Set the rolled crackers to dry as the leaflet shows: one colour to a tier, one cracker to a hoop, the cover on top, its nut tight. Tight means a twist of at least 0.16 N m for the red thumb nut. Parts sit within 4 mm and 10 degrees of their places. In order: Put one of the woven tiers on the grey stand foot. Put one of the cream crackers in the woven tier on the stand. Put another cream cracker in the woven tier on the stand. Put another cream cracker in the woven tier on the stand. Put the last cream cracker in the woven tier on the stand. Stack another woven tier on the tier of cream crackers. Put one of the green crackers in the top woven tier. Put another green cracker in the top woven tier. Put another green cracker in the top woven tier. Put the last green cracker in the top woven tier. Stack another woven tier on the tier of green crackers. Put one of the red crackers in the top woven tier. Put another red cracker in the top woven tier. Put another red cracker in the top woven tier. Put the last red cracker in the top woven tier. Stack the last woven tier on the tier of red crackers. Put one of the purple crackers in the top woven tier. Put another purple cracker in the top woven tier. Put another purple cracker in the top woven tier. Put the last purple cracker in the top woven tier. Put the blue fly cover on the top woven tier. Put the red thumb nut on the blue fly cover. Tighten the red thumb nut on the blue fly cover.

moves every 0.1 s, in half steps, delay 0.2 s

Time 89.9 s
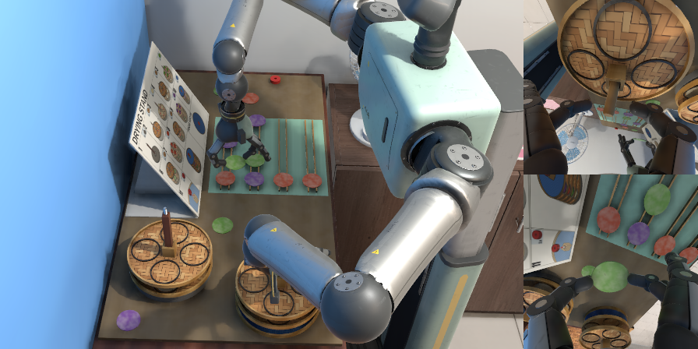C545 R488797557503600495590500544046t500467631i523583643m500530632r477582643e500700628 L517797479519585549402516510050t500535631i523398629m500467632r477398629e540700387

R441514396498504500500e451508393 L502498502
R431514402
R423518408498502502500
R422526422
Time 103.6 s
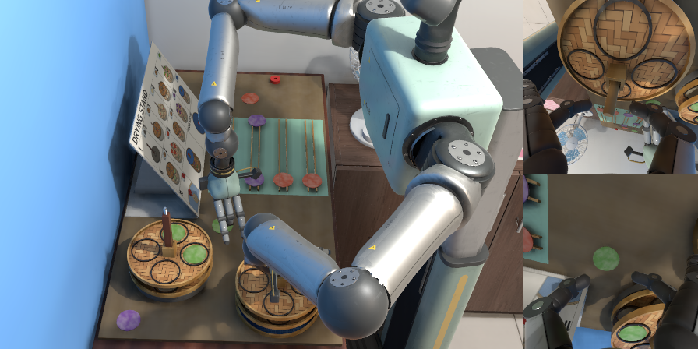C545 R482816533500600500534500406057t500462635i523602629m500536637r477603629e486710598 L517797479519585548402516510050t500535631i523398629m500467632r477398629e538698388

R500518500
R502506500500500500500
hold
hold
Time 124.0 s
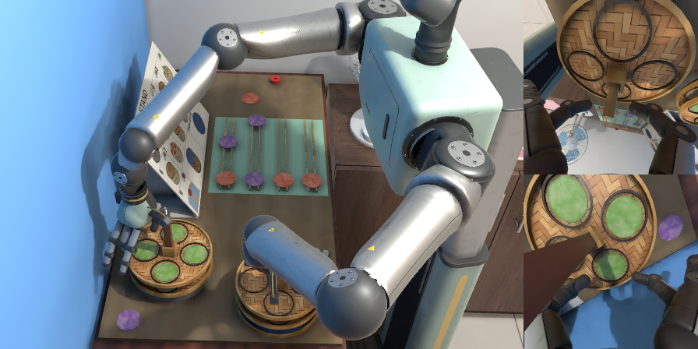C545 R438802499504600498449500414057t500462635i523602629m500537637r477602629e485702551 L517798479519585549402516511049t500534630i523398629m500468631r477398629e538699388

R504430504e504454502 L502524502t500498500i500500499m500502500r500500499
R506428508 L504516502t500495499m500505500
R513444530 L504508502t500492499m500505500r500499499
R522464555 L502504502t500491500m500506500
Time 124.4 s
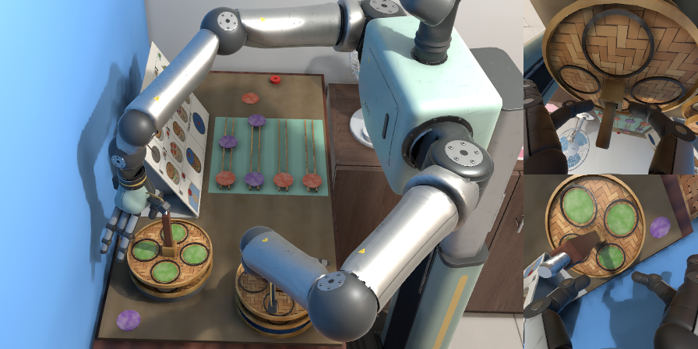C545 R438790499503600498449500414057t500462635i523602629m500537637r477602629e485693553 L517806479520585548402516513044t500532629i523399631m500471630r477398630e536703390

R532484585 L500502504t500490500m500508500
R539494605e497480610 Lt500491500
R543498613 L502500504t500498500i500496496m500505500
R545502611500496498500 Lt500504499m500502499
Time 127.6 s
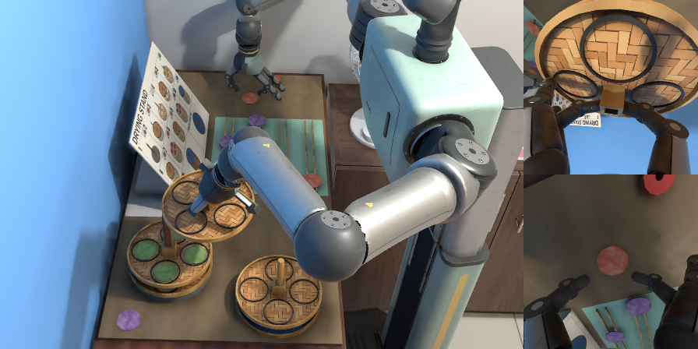C545 R495822666500600500597500477057t500462635i523602629m500537637r477602629e556708660 L473762496467586539444516418025t500524629i523418643m500481630r477416643e527682401

R504496498 L442516506500462502500
L464516501500476502500
L484510498500488502500
hold
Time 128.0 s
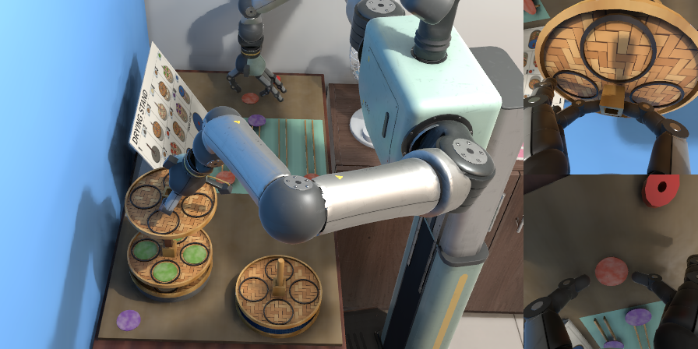C545 R496825669500600500597500478057t500462635i523602629m500537637r477602629e556708660 L454765499454585524479516404025t500523629i523418643m500481630r477416643e516681416

hold
hold
R502498498
hold
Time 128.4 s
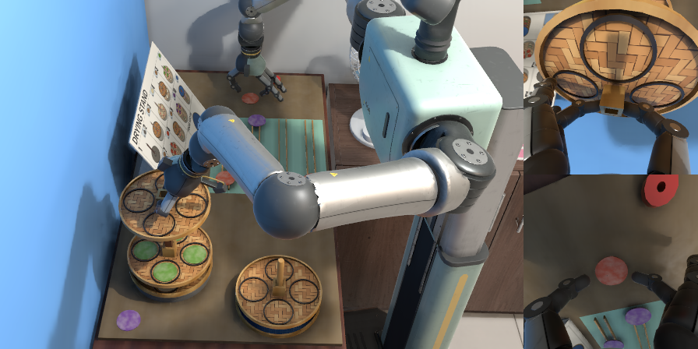C545 R496825668500600500597500478057t500462635i523602629m500537637r477602629e556708660 L452767499452585522484516403025t500523629i523418643m500481630r477416643e515682418

R502498496
R502498492 L504496496
hold
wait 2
L504502498
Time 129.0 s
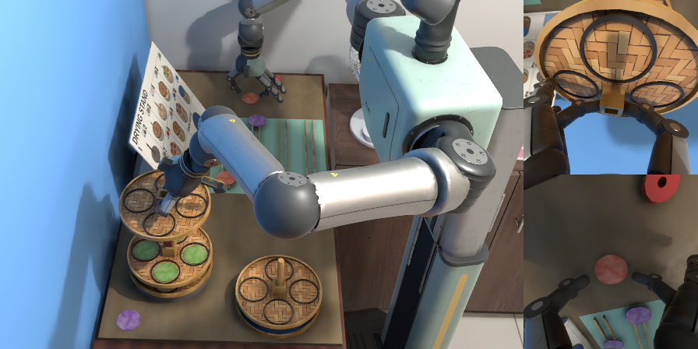C545 R496825668500600500597500478057t500462635i523602629m500537637r477602629e556708660 L452766499452585522484516403025t500523629i523418643m500481630r477416643e515682418

L504506496
L504510496
L502510496
L500510498
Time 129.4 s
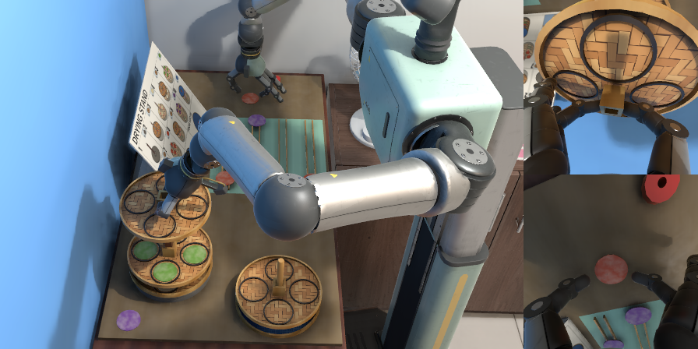C545 R496825668500600500597500478057t500462635i523602629m500537637r477602629e555708660 L452768499452585522484516403025t500523629i523418643m500481630r477416643e515683418

L502510498
L504510498
L504510498
L502510498
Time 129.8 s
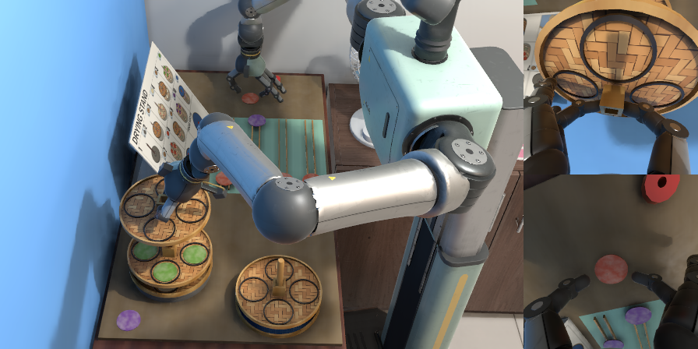C545 R496825668500600500597500478057t500462635i523602629m500537637r477602629e555708660 L452770499452585522484516403025t500523629i523418643m500481630r477416643e515685418

L502510498
L502508500
L504508500
L504508498
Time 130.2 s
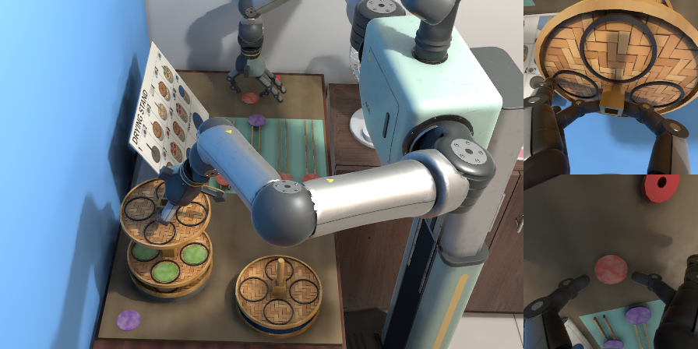C545 R496825668500600500597500478057t500462635i523602629m500537637r477602629e556708660 L452773499452585522484516403025t500523629i523418643m500481630r477416643e514686418

L504510498
L502510498
L502506498
hold
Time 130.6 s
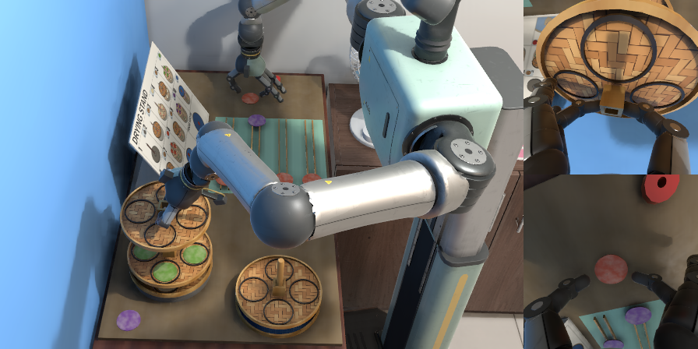C545 R496825668500600500597500478057t500462635i523602629m500537637r477602629e555708660 L452775499452585522484516403025t500524629i523418643m500481630r477416643e514688418

hold
R504508498 L504516500
R504518496 L504534500e492518508
R504520496 L504550498e490526510
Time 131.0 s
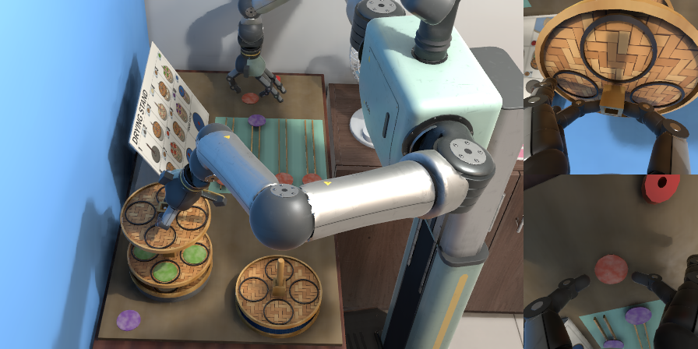C545 R496825668500600500597500478057t500462635i523602629m500537637r477602629e555708660 L452776499452585522484516403025t500524629i523418643m500481630r477416643e514689418

R502514498 L504558498e492534506
R502508500 L504560498e492540506
R504504500t500501498m500498498 L504558498e492538508
R502508500t500501500m500497500 L504550500
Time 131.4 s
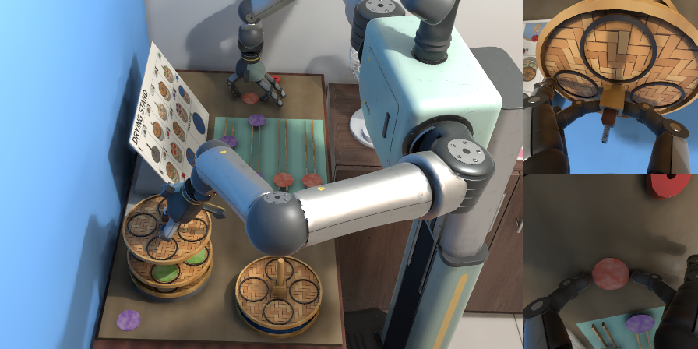C545 R496829667500600500597500478057t500463634i523602629m500537637r477602629e553708660 L452788499452585522484516403025t500524629i523418643m500481630r477416643e512694419

R502510500t500504500i500497503m500493499r500497503 L504540500
R504508498500500500500t500504500i500494505m500493499r500495504 L504526500
R504508500t500504500i500494505r500494505 L504514500
R504508500i500494505r500494505 L504506500
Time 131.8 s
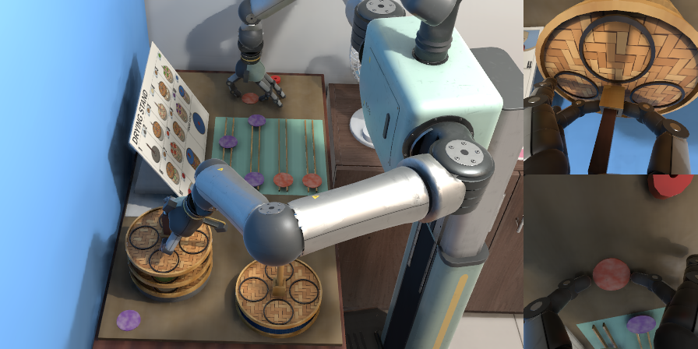C545 R496829667499600500597501477053t500464633i523601630m500534635r477601630e553708660 L452798499452585522484516403025t500524629i523418643m500481630r477416643e511701420

Rt500503500i500494505m500497500r500494505 L502504500t500498500m500504498r500501500
Ri500493505m500498499r500493505 Lt500499500m500502499r500501500
Lt500501500m500499500r500499500
Rt500503499i500493505m500498499r500493504 L504498498r500499500
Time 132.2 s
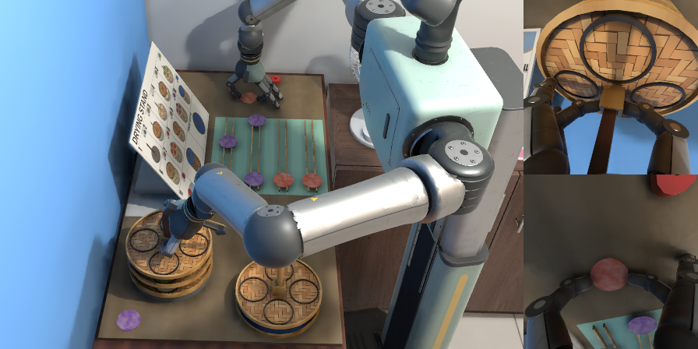C545 R496830667499600500597501478046t500466631i523596635m500530633r477595635e552709659 L452800499452585522484516403025t500524629i523418643m500481630r477417643e511703421

Rr500493504 Lt500501500m500499500
Lt500502500
Rt500502500r500493504 Lt500504500m500497500
Ri500495503 Lt500504500m500496500
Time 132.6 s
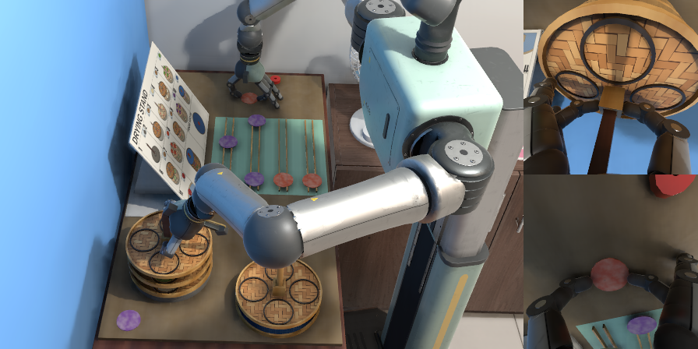C545 R496830667501600500597499477046t500466631i523594636m500530633r477593636e551709659 L452800499452585522484516403028t500525629i523418643m500479631r477416643e511703421

hold
Rt500503499i500495503m500497498r500495503 L500498500t500501500i500491495m500497500r500492495
Ri500493504 Li500487492r500489492
Li500486490r500488492
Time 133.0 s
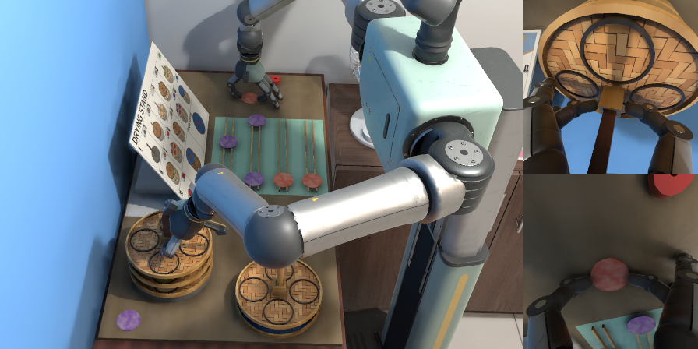C545 R496830667501600500597499477046t500466631i523593637m500530633r477592637e551709659 L452800499452585522484516403035t500528629i523417643m500475631r477416643e511703420

R502502500 Li500488491r500488491
R502490492 L504498500t500504501m500496500
R502474482i500493504 L504496498t500501501i500495496m500499500r500495496
R501460460i500493504r500496503 L506492496t500504500m500496499
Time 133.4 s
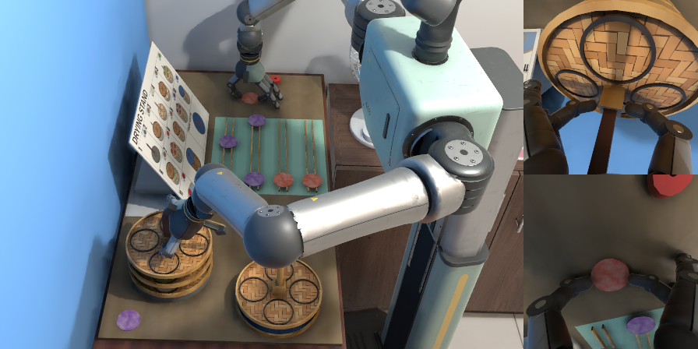C545 R496830667502600500597498477046t500466631i523592637m500531632r477591637e551709659 L452800499452585522484516403037t500528629i523401632m500474631r477401633e511703421

R500448436i500495503r500497502 L512486492t500505501m500495501r500498499
R498448412500498502500r500497502 L524480487i500499499
R493454396500494500500r500496503 L534474485500502500500
R491458388498488500500 L542472487500514500500r500499499
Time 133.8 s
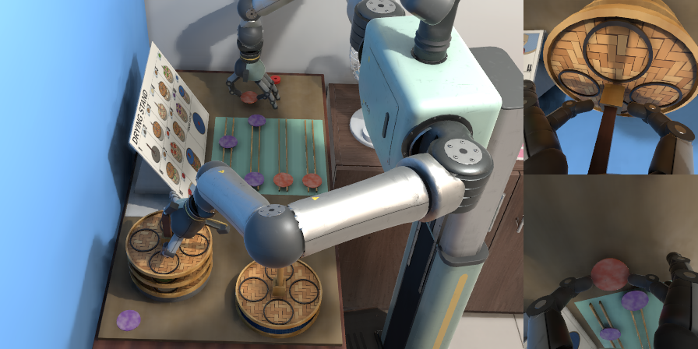C545 R496821657499600500597501478046t500466631i523584642m500531632r477586640e557708660 L453798498452585522484516403046t500533629i523398630m500469631r477398630e512702419

R491460386498486500500 L546474489500526500500e523474463
R491462386498486500500 L566478492500542500500
R489464382498484500500 L588482496500554498500
R489468380498484498500 L600490495500560498500
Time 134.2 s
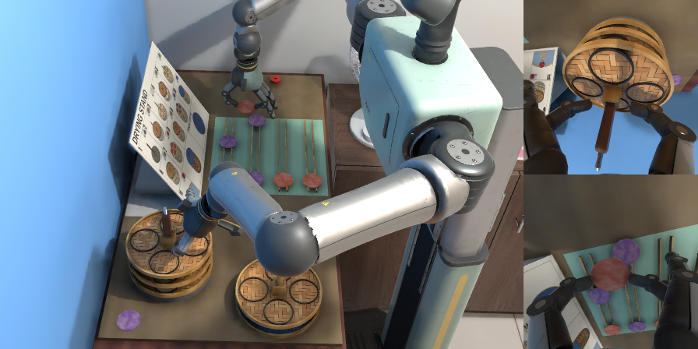C545 R493812633499600500599501486046t500467631i523583643m500531632r477583643e555707660 L463792496456585528470516406050t500535630i523398629m500467632r477399630e516698413

R487468376498484500500 L606496497502564500500e543496449
R483472378498484500500 L606506493502564500500e539496457
R479472381498484500500 L608512489500564500500
R475474383496484500500 L606518485500564498500
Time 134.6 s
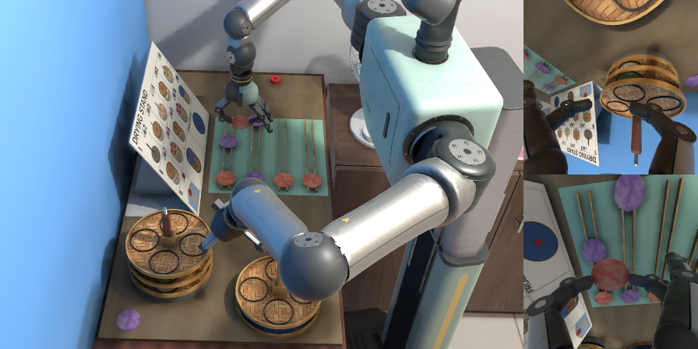C545 R490806607499600499600501498046t500467631i523583643m500531632r477583643e541706657 L484791496473585545432516428050t500535630i523398629m500467632r477399630e525695401

R471474383496484498500 L603522479500564498500
R467476381498484498500 L595526465500564500500
R463476381498484500500e400486415 L581530452500562500500e529518473
R463480383498484500500e408478408 L554534443500554498500e523522477
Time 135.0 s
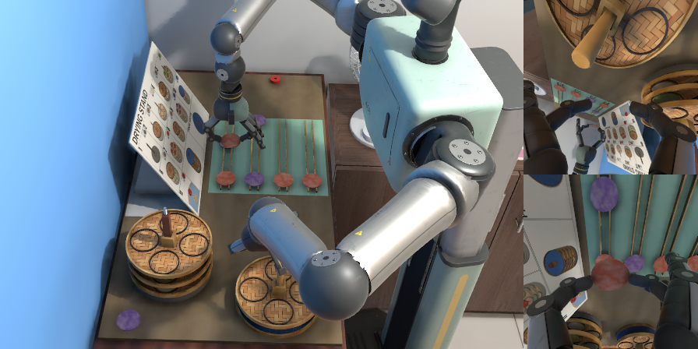C545 R484800582500600497599500510046t500467631i523583643m500531632r477583643e520705646 L507795492496585552407516468050t500535630i523398629m500467632r477399630e532696393

R461484389498484500500e419472404 L530536443500544498500e512522490
R459486389498484500500e427476400 L513536460500532500500e502526498
R457486393498484500500e437486400 L505530478500520500500e496522504
R457488395496484500500 L502516492
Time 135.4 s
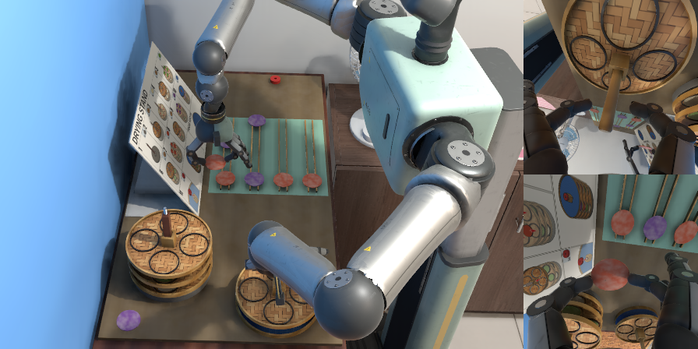C545 R475797556501600496598500522046t500467631i523583643m500531632r477583643e500700627 L518803480516585550401516504050t500535630i523398629m500467632r477399630e537700389

R457492395496484500500 L502504500
R451498391498484502500
R447502391498486502500
R453510405498490500500
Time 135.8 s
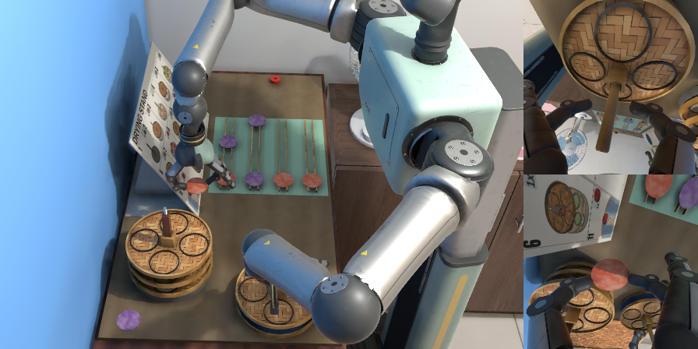C545 R465795533502600494594500534046t500467631i523583643m500531632r477583643e488698605 L518806479519585549402516510050t500535630i523398629m500467632r477399630e537703389

R462518425498494500500 L502500500
R475526455
R487526478500498502500
R496516494
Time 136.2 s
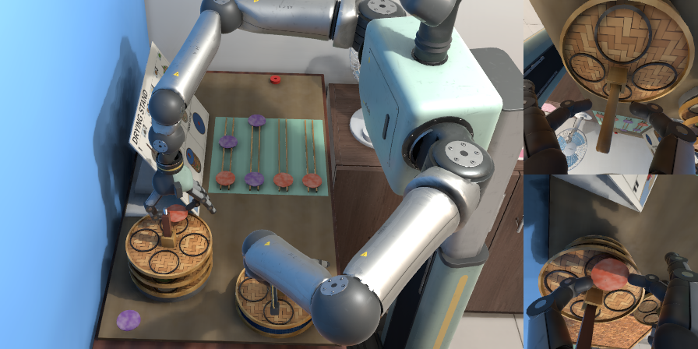C545 R455798514503600494592500540046t500467631i523583643m500531632r477583643e482701583 L518806478519585549402516510050t500535630i523398629m500467632r477399630e537703389

hold
hold
hold
hold
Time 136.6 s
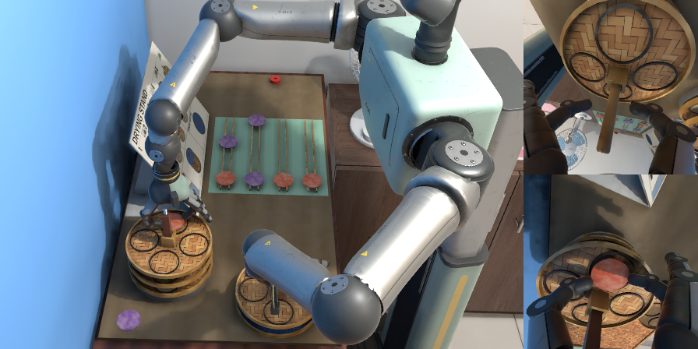C545 R454801512502600494591500540046t500467631i523583643m500531632r477583643e482703578 L518806479519585549402516510050t500535630i523398629m500467632r477399630e537703389

hold
R502498504 L500498504
R502498506
R502498506
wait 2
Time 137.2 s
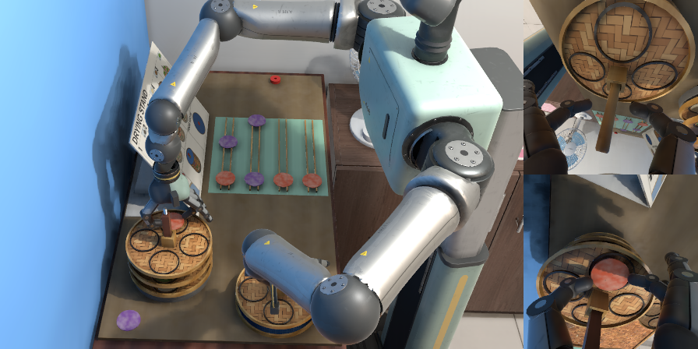C545 R454801512502600494591500540046t500467631i523583643m500531632r477583643e482703579 L518806479519585549402516510050t500535630i523398629m500467632r477399630e537703389

hold
R504502500
R504506498
hold
R502502502t500502499m500497499
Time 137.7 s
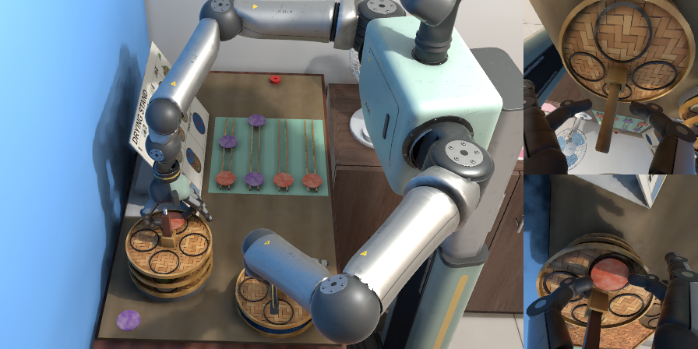C545 R454801513502600494591500540046t500467631i523583643m500531632r477583643e482703579 L518806479519585549402516510050t500535630i523398629m500467632r477399630e537703389

Rt500501500m500499500
R502498502t500500501m500500501
R502494502t500499501m500501502
R502494502m500500501
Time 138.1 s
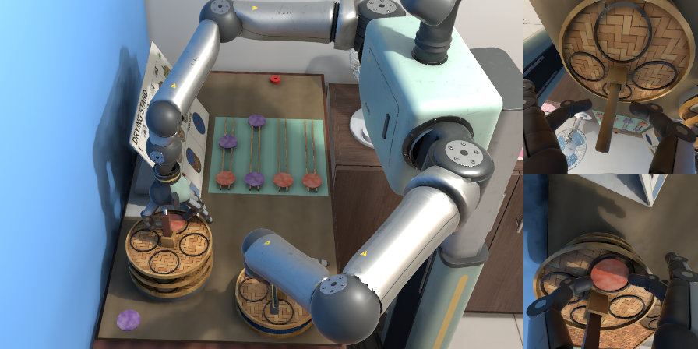C545 R454803512502600494592500540046t500467630i523583643m500531632r477583643e482704578 L518806479519585549402516510050t500535630i523398629m500467632r477399630e537703389

R502494502t500497503i500508495m500504503r500508495
R504492504t500497503i500513492m500504503r500513492
R514484514i500515490m500504503r500513491
R531478525i500512491r500511492e501482534
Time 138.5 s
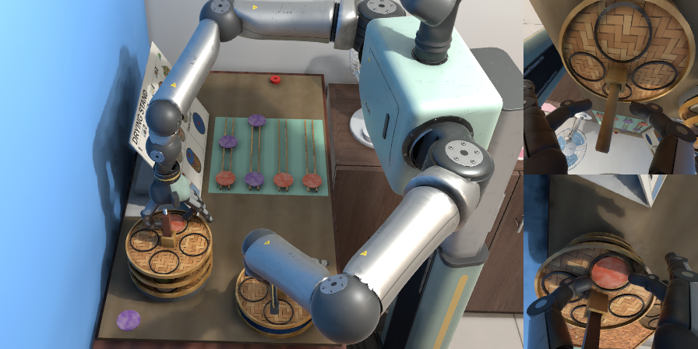C545 R454802512502600494591500540049t500465632i523584642m500532634r477584642e482703579 L518806479519585549402516510050t500535630i523398629m500467632r477399630e537703389

R551478539498500500500i500508494r500508493
R567482550498500498500i500505496m500501500
R584488560496500496500t500499500r500502498 L502498504
R594494563494500496500r500504496
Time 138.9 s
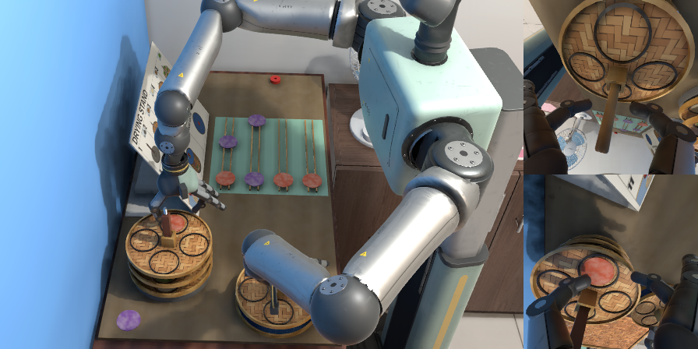C545 R460798517502600494591501540055t500463635i523600631m500536637r477600632e483700586 L518806479519585549402516510050t500535630i523398629m500467632r477399630e537703389

R598502565492498494500i500502498r500504496
R596512563492498494500e532512587
R592520564494500494500
R590526564494500494500
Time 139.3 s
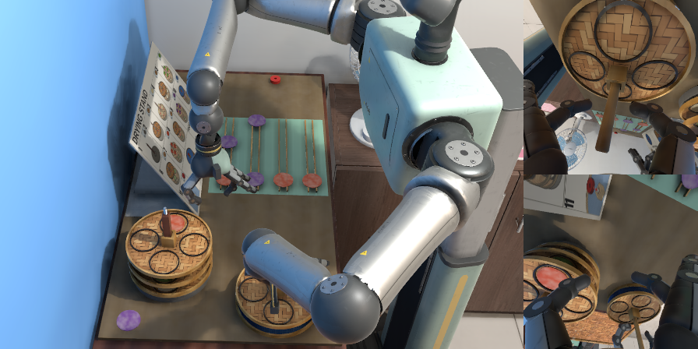C545 R479797530504599489591501541056t500462635i523600631m500536637r477599633e488701606 L518806479519585549402516510050t500535630i523398629m500467632r477399630e537703389

R586532564494498494500
R586536564492498494500r500504496
R584538566492498494500
R582540568494500494500e568522572
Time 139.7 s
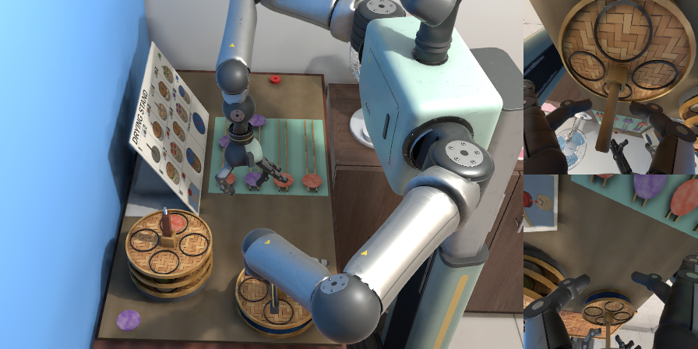C545 R498803543508598484591499541056t500462635i523601631m500536637r477598633e497706623 L518806479519585549402516510050t500535630i523398629m500467632r477399630e537703389

R584538566494500496500e576516572
R588534566492498496500r500506494
R586530564492498494500
R582528562494500496500r500504496
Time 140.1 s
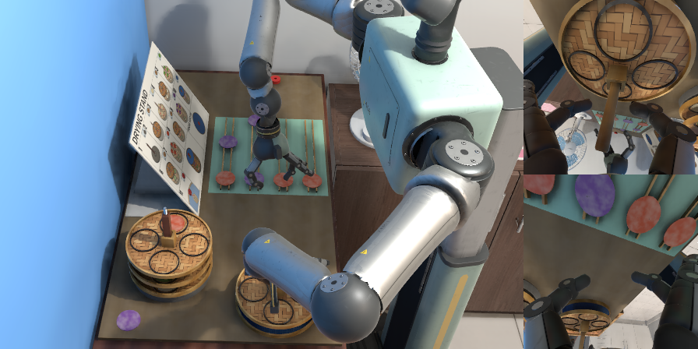C545 R516811558511597479591498542057t500462635i523601631m500536637r477598633e513711640 L518806479519585549402516510050t500535630i523398629m500467632r477399630e536703389

R573526554496500498500r500504496
R563526546
R547526535r500504496
R531524523
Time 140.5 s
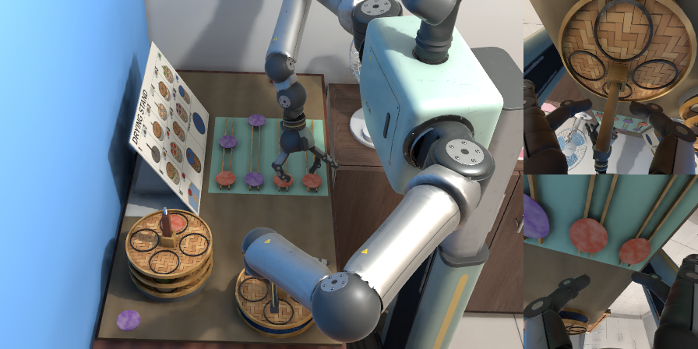C545 R534818571514596475590498543056t500462635i523601631m500536637r477598633e534713653 L518806479519585549402516510050t500535630i523398629m500467632r477399630e536703389

R516512512
hold
Rr500504496
hold
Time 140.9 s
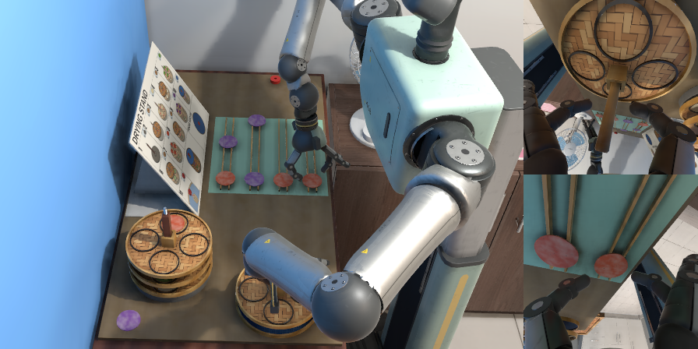C545 R541822576514596474590498543056t500462635i523601631m500536637r477598633e542712657 L518806479519585549402516510050t500535630i523398629m500467632r477399630e536703389

hold
hold
R502500498r500504496
R500500496
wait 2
Rr500504496
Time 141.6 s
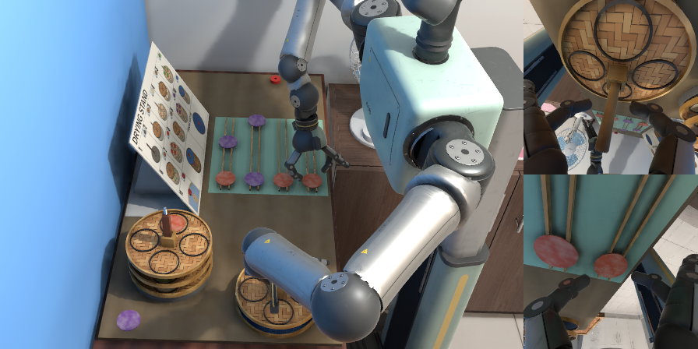C545 R541822576514596474590498543056t500462635i523601631m500536637r477598633e542712656 L518806479519585549402516510050t500535630i523398629m500467632r477399630e536703389

hold
R504508500
R504520504
R502526504
R502520500r500504496
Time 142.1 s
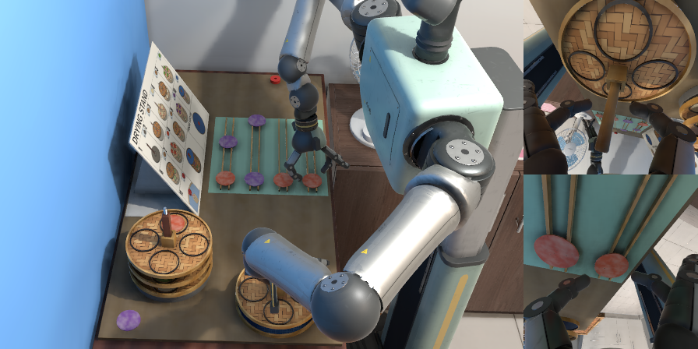C545 R541823576514596474590498543056t500462635i523601631m500536637r477597634e541713656 L518806479519585549402516510050t500535630i523398629m500467632r477399630e536703389

R504512498
R504506498
R504504500t500502497i500502498m500498498r500505495
R504506498t500503499i500501499m500496499r500504496
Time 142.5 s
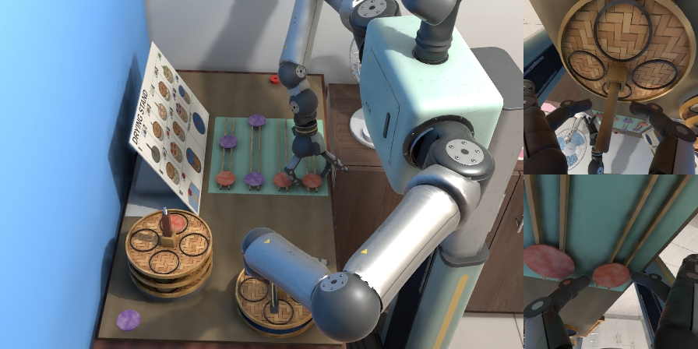C545 R541828576515596474590498543056t500462635i523601631m500536637r477597634e539714655 L517806479519585549402516510050t500535630i523398629m500467632r477399630e536703389

R502506498t500504499i500497502m500494499r500501499
Rt500503500i500495504m500494499r500499501
Ri500495504r500497502
Ri500497502r500497502
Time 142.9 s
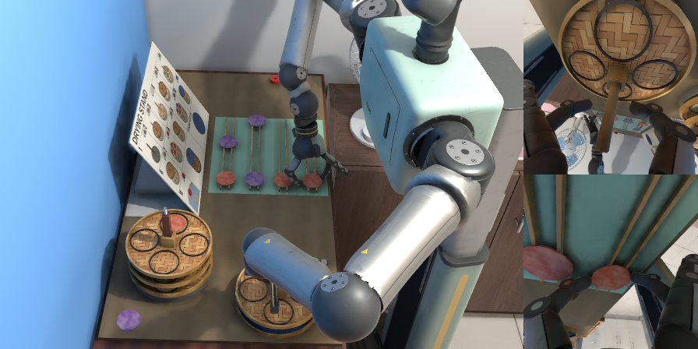C545 R541829576514596474590498543052t500464633i523599632m500534636r477597634e539715655 L518806479519585549402516510050t500535630i523398629m500467632r477399630e536703389

R506502500t500503500i500498501
Rm500496498r500495503
Rt500504499r500495503
Ri500503498r500495503
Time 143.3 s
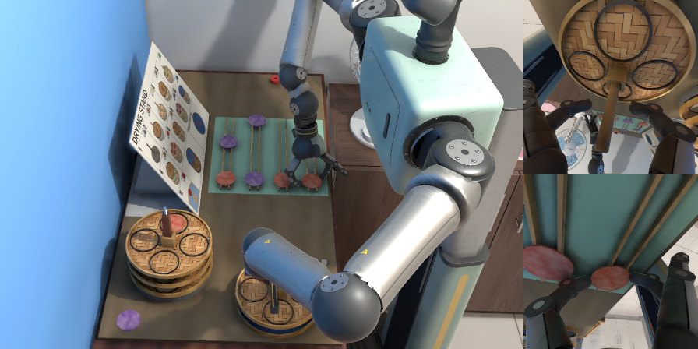C545 R541829576514596474590498543051t500464633i523590639m500533635r477593637e539715655 L518806479519585549402516510050t500535630i523398629m500467632r477399630e536703389

R502496498r500495503
R496482494
R482466482m500495498r500496502
R465456469
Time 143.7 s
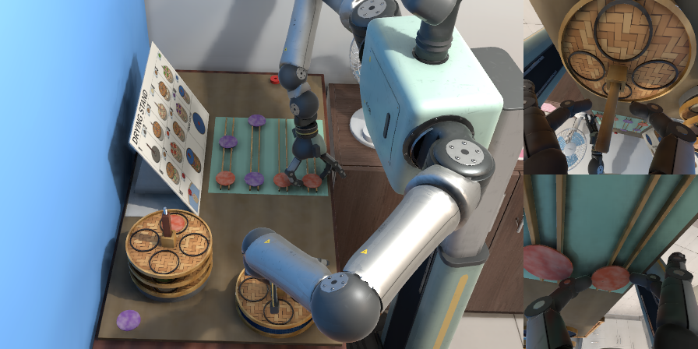C545 R541828576514596474590498543051t500465632i523588641m500533635r477586641e538715655 L518806479519585549402516510050t500535630i523398629m500467632r477399630e536703389

R447452453
R430450440 L502500498
R430452434500504500500
R442460442502514500500
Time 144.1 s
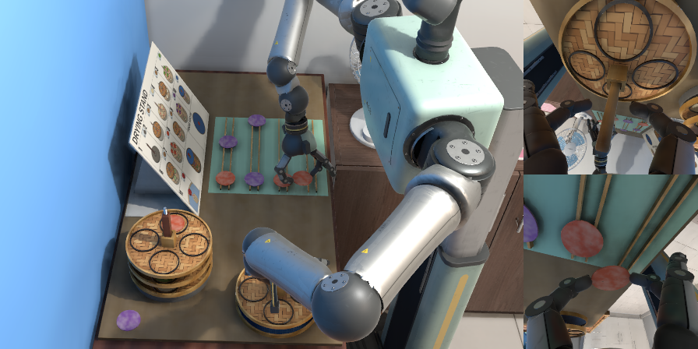C545 R531819568514596474590498543050t500465632i523589640m500533634r477583643e533714653 L518806479519585549402516510050t500535630i523398629m500467632r477399630e536703389

R451464447504530502500
R446460441506544504500
R440458434508554502500
R432456422508560502500e412482414
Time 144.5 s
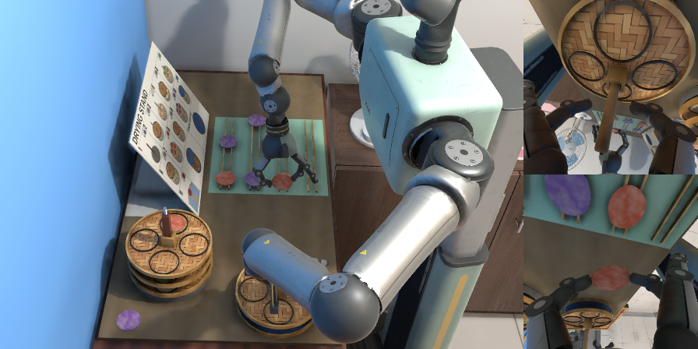C545 R518810556510596474596498528050t500465632i523589640m500533634r477583643e518714644 L518806479519585549402516510050t500535630i523398629m500467632r477399630e536703389

R430456416510564502500e407476398
R430460418510562500500e417472392
R430464414510564500500
R430472412510564500500
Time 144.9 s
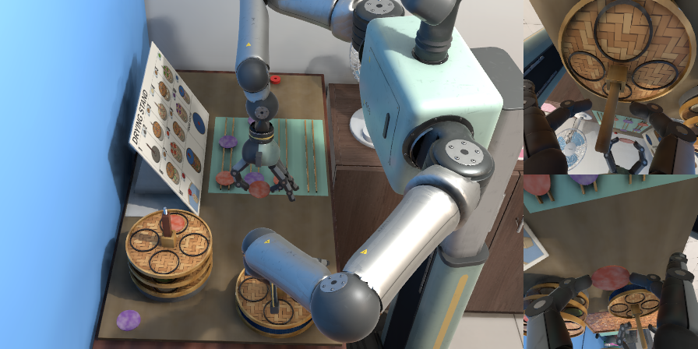C545 R503801539498598479599498484050t500465632i523589640m500533634r477583643e500711627 L517806479519585549402516510050t500535630i523398629m500467632r477399630e536703389

R427478408508564498500e446464369
R426486410508562496500e461460373 Le496498500
R426496410508562496500e473462373
R430508414506562496500e485486376
